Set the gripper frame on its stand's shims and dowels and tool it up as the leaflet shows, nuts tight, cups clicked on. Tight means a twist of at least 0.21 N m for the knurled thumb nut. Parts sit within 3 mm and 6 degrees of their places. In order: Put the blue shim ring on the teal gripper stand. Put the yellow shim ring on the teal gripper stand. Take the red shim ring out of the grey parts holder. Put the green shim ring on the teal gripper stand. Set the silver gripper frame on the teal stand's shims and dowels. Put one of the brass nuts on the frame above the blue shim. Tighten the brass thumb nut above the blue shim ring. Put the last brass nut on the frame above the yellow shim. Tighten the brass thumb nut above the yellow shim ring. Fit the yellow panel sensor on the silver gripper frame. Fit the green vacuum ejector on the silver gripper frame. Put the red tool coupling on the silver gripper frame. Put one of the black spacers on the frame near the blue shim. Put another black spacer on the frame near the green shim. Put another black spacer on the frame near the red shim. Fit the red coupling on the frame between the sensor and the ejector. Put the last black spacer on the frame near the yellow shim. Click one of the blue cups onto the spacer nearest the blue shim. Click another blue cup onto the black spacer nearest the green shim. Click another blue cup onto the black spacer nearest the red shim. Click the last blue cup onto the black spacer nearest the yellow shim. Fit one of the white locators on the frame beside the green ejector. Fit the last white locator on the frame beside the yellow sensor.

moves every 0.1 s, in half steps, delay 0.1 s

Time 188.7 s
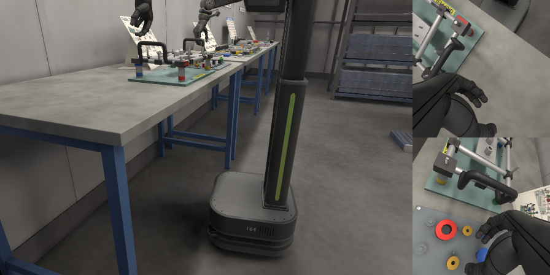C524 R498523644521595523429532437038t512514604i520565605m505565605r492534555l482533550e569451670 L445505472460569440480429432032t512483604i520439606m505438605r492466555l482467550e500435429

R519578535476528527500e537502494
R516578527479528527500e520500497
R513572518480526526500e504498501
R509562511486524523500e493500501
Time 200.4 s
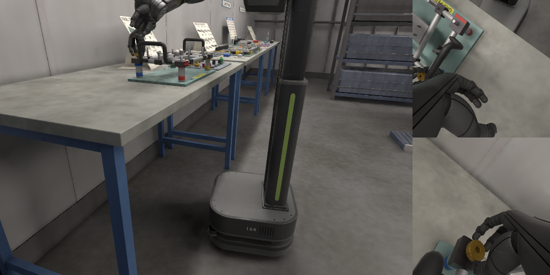C524 R430529530500600501413500549022t506520603i524558605m500553603r491536547l482535543e488464582 L445505471460569440480429432032t512483604i520439606m505438605r492466555l482467550e500435429

Rt508491501m504513501r500499503l500499502
Rt504496500i497503500m503506501r500499505l501498504
Rt501500500i498501500m503501501r500499504l500500503
Rm502499501r500499504
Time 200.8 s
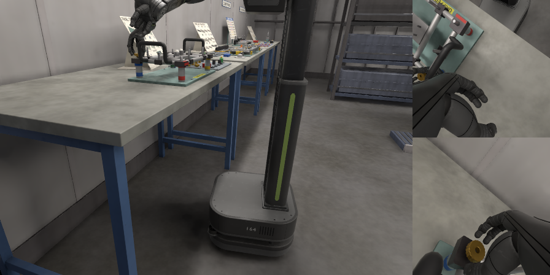C524 R430529530500600501413500549039t513513604i521564605m503565605r491534553l482533547e488464582 L445505472460569440480429432032t512483604i520439606m505438605r492466555l482467550e500435429

Ri499500500r500500502l500500501
Rm501500500r500500502l501500501
R503496503
R503488503e497488497
R503480503l500500501e496478499
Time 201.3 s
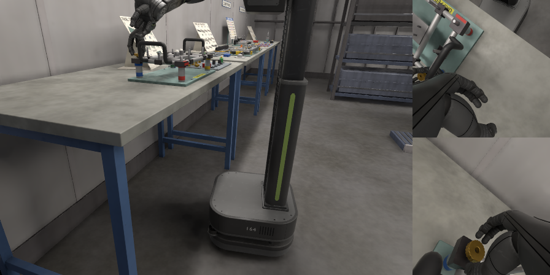C524 R430529530500600501413500549038t513514604i520565605m505565605r491534556l482534549e488464582 L445505472460569440480429432032t512483604i520439606m505438605r492466555l482467550e500435429

R504468504497492497500
R509460506494482492500l500499501
R513458513493474484500
R520460520491468480500
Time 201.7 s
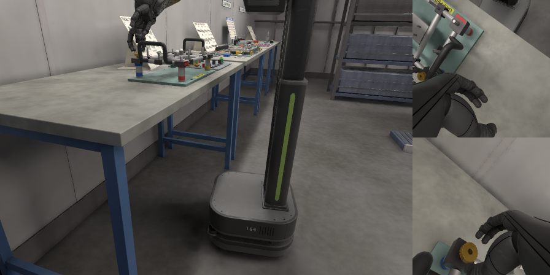C524 R431523531504600499409504541038t513514604i520565605m505565605r491534556l482533550e486459587 L445505472460569440480429432032t512483604i520439606m505438605r492466555l482467550e500435429

R527468524493466479500
R533474527493464479500e499472564
R537482528493464479500e499466555
R535492530494464477500e503474554
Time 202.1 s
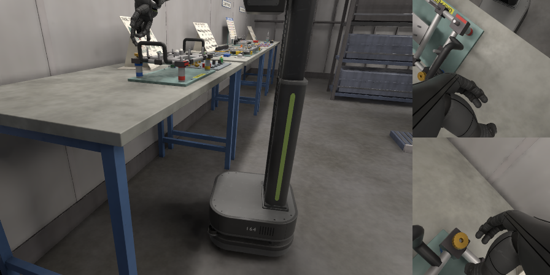C524 R436518534515599497404515523038t513514604i520565605m505565605r491534556l482533550e485456596 L445505472460569440480429432032t512483604i520439606m505438605r492466555l482467550e500435429

R534502528496464476500e503490542
R531510525497468477500
R523514520499474482500
R514514511499482487500
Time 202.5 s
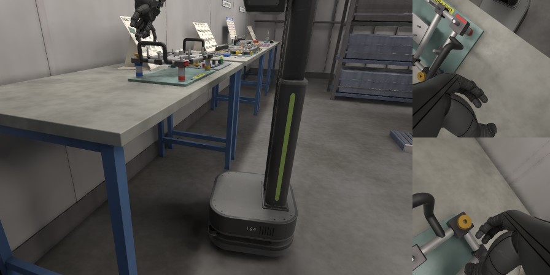C524 R441519539528596499404528503038t513514604i520565605m505565605r491534556l482533550e486452604 L445505472460569440480429432032t512483604i520439606m505438605r492466555l482467550e500435429

R507510507499490493500
hold
hold
hold
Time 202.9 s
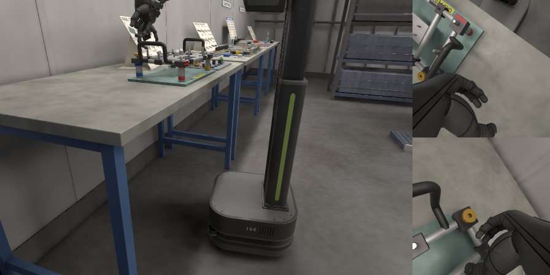C524 R443521540533595501406533497038t513514604i520565605m505565605r491534556l482533550e486454606 L445505472460569440480429432032t512483604i520439606m505438605r492466555l482467550e500435429

hold
Rt513507501i500509500m500504501r500500501
Rt535524494i501528496m500517502r500500514l501499505
R503500500t544542481i502546485m500537498r498522540l497507525
Rt532554467i502542480m499550487r493566539l490536537
Rt505553462i501524485m498542483r494583514l481564520
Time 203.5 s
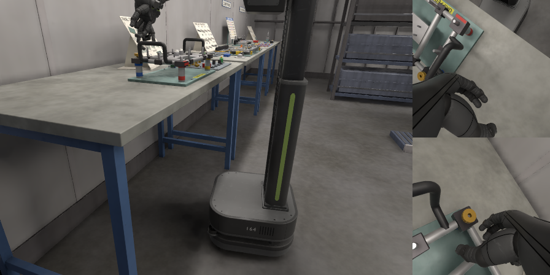C524 R443521540533595501406533497041t545533600i521591602m505582607r491534573l483532558e486454606 L445505472460569440480429432032t512483604i520439606m505438605r492466555l482467550e500435429

Rt489537474i500510491m499525486r496565490l486561500
Rt493516487i500506494m499510492l494534489
Rt495503499i500502499m500499501r500508493l500513491
Rt496493509i501493507m500459516r501482511l501498501
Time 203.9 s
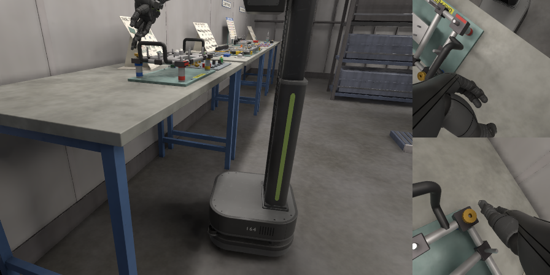C524 R443521539533595501406533497023t551585563i522617585m504624591r485616587l466597578e486454606 L445505472460569440480429432032t512483604i520439606m505438605r492466555l482467550e500435429

Rt489488514i502480515m500419499r504436510l506465511
Rt482484513i502479515m501418465r506416479l514435494
Rt481488508i501484510m502449451r505437454l514440468
Rt486494502i500491505r503475453l514468461
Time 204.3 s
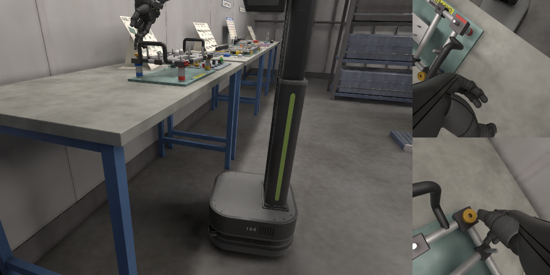C524 R443521539533595501406533497000t541574577i524602597m504548592r489557597l468563587e486454606 L445505472460569440480429432032t512483604i520439606m505438605r492466555l482467550e500435429

Rt494498499i500495502l506495474
Rt499498500m500500494l500499492
Rt500497501l500500496
R501506501t501497501r500500499
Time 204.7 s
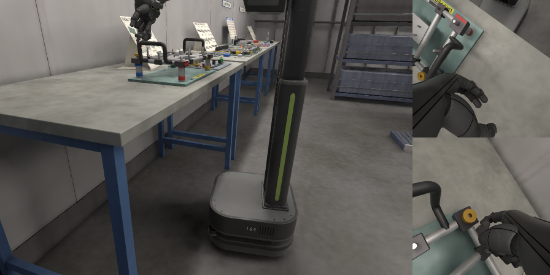C524 R443521539533595501405533497000t528568578i524592602m505533556r492532550l482531548e486454606 L445505472460569440480429432032t512483604i520439606m505438605r492466555l482467550e500435429

R501514501t499499501l500501498
R501524501
R504526501t499500500
R513518496
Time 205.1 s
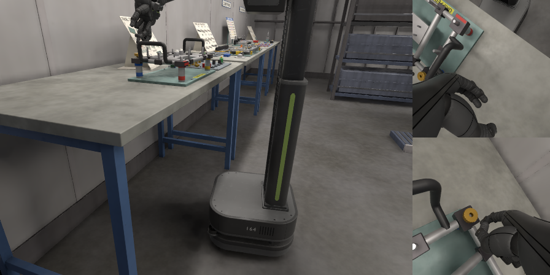C524 R442523539533595501406533497000t528566579i524592602m505533554r492532549l481531546e486455605 L445505472460569440480429432032t512483604i520439606m505438605r492466555l482467550e500435429

R521508487
R530500473
R530498462
R517498452
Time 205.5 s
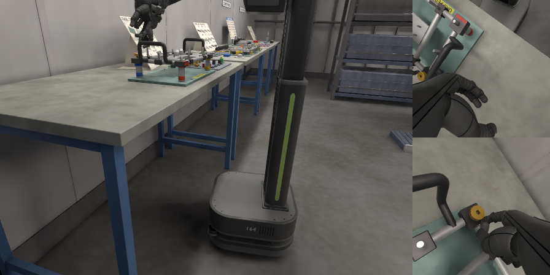C524 R445526537532595501405532497000t527566579i524592602m505533554r492532549l481532546e486457604 L445505472460569440480429432032t512483604i520439606m505438605r492466555l482467550e500435429

R498498448500498500500i502500500
R473500459i503503499e500522449
R456500479i504504499e501522459
R452500509i504508497
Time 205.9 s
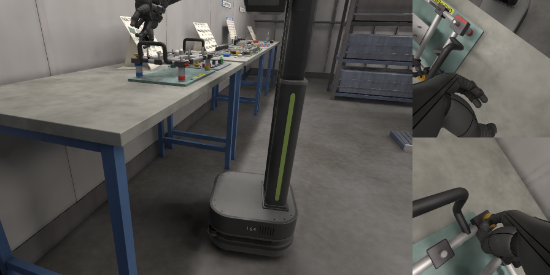C524 R445525529533594501406533497000t527566579i523585604m505533554r492532549l481532546e486460595 L446505471460569440480429432032t512483604i520439606m505438605r492466555l482467550e500435429

R461500534i503509496
R485498550i501504498e500492531
R509498551i500502499e500488542
R533496538i499500500e502488544
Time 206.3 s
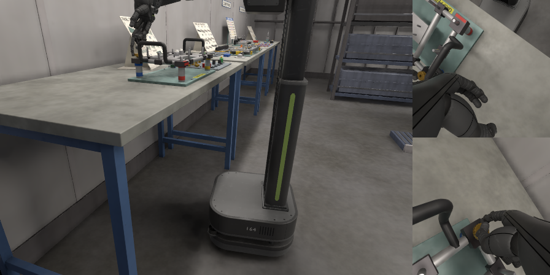C524 R438526532533594501406533497000t527566579i527594601m505533554r492532549l481532546e486460597 L445505472460569440480429432032t512483604i520439606m505438605r492466555l482467550e500435429

R545498520i498499501e502492533
R548500494i498499501
R541500473i499497501
R524500456
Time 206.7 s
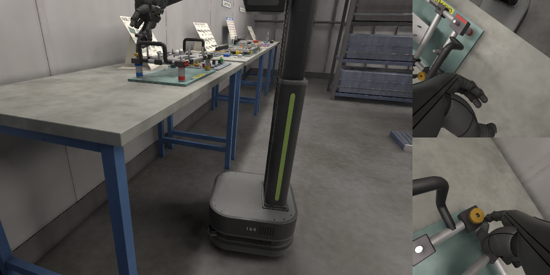C524 R444526537532595501405532497000t527566579i523599599m505533554r492532549l481532546e486458604 L445505472460569440480429432032t512483604i520439606m505438605r492466555l482467550e500435429

R503498449i504494503
R479500453i509494503e500516449
R462500468i514496502e500518455
R452500495i512502500e500514475
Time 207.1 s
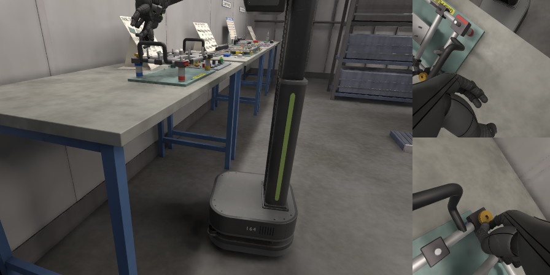C524 R446525531532595501405532499000t527566579i514584604m505533554r492532549l481532546e486459598 L446505473460569440480429432032t512483604i520439606m505438605r492466555l482467550e500435429

R455502526i507506499e500498503
R476502547i504507498e500488528
R502500558i502508498e502492547
R528498551i498507498e502494547
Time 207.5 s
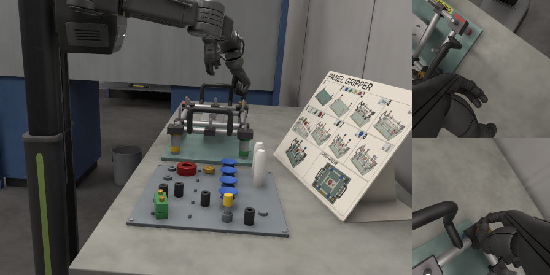C516 R528560593469594491590533528000t527566579i531585604m505533554r492532549l481532546e500494518 L507540650523570568502430571032t512483604i520439606m505438605r492466555l482467550e444470676

R461498458i494503500e507494465
R447498489i495500501e502496487
R447498517i497496502
R466500541i499495503
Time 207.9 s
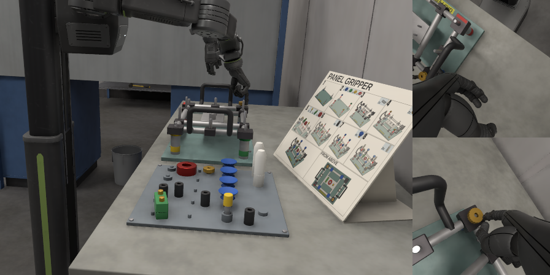C516 R524560586469595491591532527000t527566579i524602598m505533554r492532549l481532546e501492511 L508539648523569568503429571032t512483604i520439606m505438605r492466555l482467550e444470676

R485500553i502493503
R510500552i509492504e488518554
R527500542i515491504
R535502524i519494503
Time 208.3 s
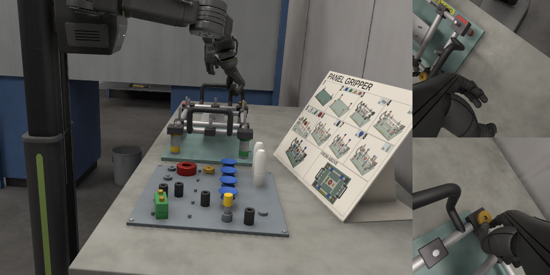C516 R523560590469595491592532523000t527566579i508595600m505533554r492532549l481532546e500493516 L507539648523569569503429571032t512483604i520439606m505438605r492466555l482467550e444470676

R535502507i520497501e500500507
R521502485i521497501e506494478
R501500462i512493502
R477498453i506494501
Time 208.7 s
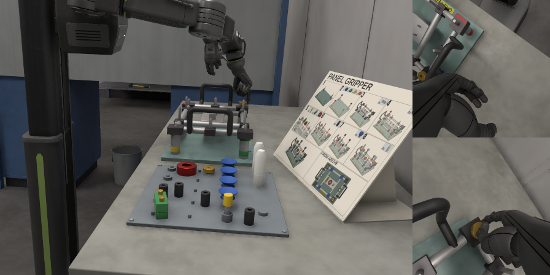C516 R530561592469595491591533526000t527566579i527592601m505533554r492532549l481532546e500494519 L508540649523569568502430571032t512483604i520439606m505438605r492466555l482467550e443470677

R460498459i502494502
R449498484i498490504
R447498513i498487507
R457498542i500485507
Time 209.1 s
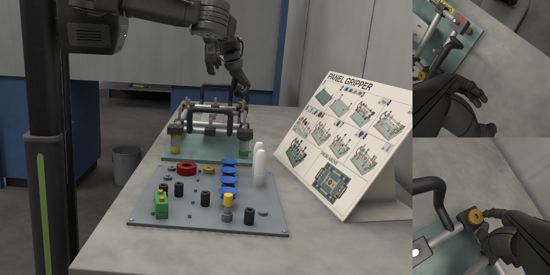C516 R526561586469595491591532526000t527566579i531603596m505533554r492532549l481532546e501493511 L508540648523569568503429571032t512483604i520439606m505438605r492466555l482467550e444470677

R478498557i503487505
R506500557i507486504
R537502539i503493501
R547502505i498503499
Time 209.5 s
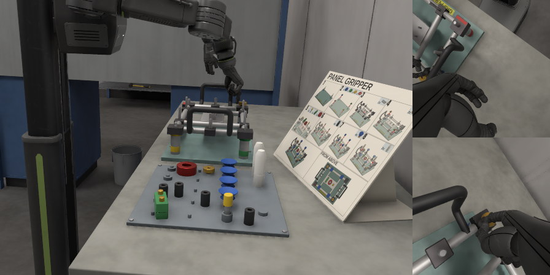C516 R522560594469595490591533526000t527566579i528585604m505533554r492532549l481532546e499494519 L507539649523569568502430571032t512483604i520439606m505438605r492466555l482467550e443470676

R544500476i497508498e502496499
R525496455i497509498
R505496446i498504499
R480498451i497500500
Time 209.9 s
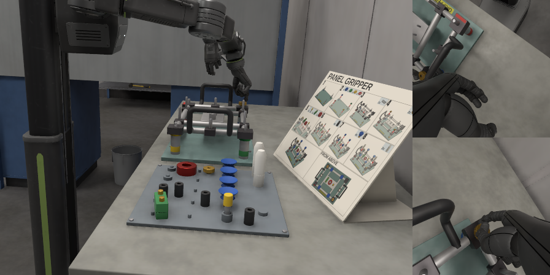C516 R529561592469594491590533528000t527566579i528593601m505533554r492532549l481532546e500494518 L507540649523569568502429571032t512483604i520439606m505438605r492466555l482467550e444470676

R463500464i496498501
R462500476i496497501 L497498499
R474498480i498496502
R487498487i500498501
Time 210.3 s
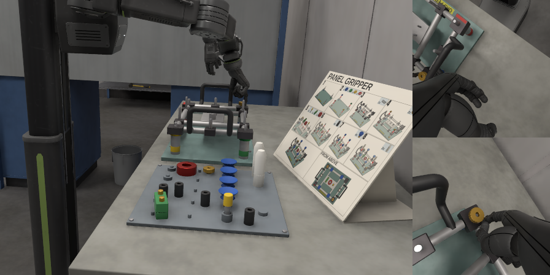C516 R525561585469595491591532527000t527566579i523593601m505533554r492532549l481532546e501493509 L507539649523569568502429571032t512483604i520439606m505438605r492466555l482467550e443470676

Ri502499500
hold
hold
hold
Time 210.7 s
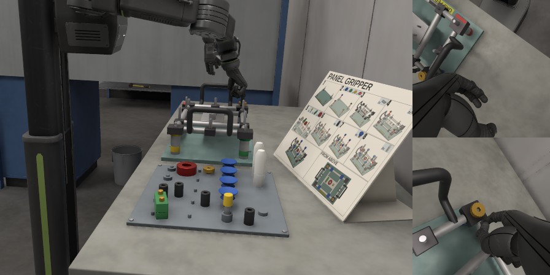C516 R524561584469595491591532527000t527566579i524592602m505533554r492532549l481532546e501493508 L507540649523569568502429571032t512483604i520439606m505438605r492466555l482467550e444470676

R499498503
R501496509
R488496519
R475498529
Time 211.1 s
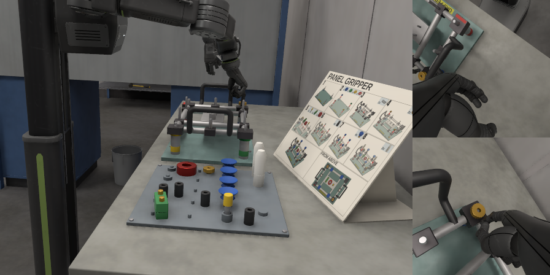C516 R524561585469595491591533527000t527566579i524592602m505533554r492532549l481532546e501493509 L507539649523569568502429571032t512483604i520439606m505438605r492466555l482467550e444470676

R476498542i500499501
R488498551i502499501
R515500545i503502500e487522549
R536500530i504504499e488524539
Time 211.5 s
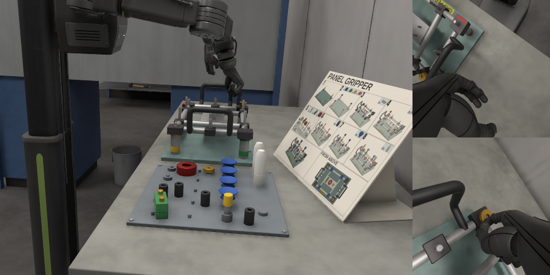C516 R521560591469595491591533527000t527566579i521587604m505533554r492532549l481532546e500494515 L507539648523569568502429571032t512483604i520439606m505438605r492466555l482467550e444470676

R546500503i504509497e494516517
R547500477i503510496e501500495
R528500458i501507497e508492474
R506498448e512488461
